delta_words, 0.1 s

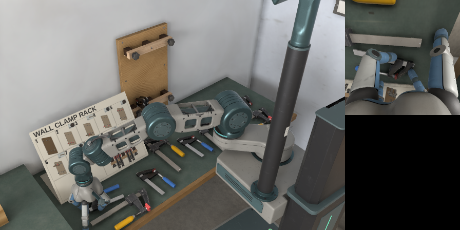R -300 1097 857, 0 100 8, -100 0 3, 48, tips 0 -33 156, 106 0 152, 0 35 157, -98 0 155. Base. Camera 1119, 0 61 79, 100 0 0

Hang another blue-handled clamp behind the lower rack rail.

R up 10 tipaway 0 close 15t500520492i502500498m500468484r501500500 B500500500
